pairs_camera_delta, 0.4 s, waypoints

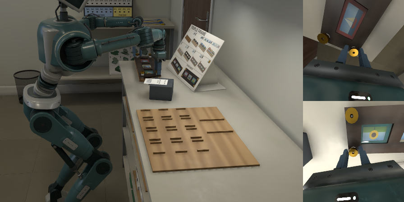R 34 -163 2071, -3 92 39, -31 -38 87, 32. L -89 -296 2377, -2 92 39, -94 12 -33, 32. Base. Camera 1513, 3 -92 -39

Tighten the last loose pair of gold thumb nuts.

R: position x=-1 y=+0 z=+0 rotation rx=+1.3 ry=-46.9 rz=-19.9 | L: position x=-1 y=+0 z=+1 rotation rx=+1.3 ry=-46.8 rz=-19.8 | base forward=+0 left=+0 turn_left=+0.0
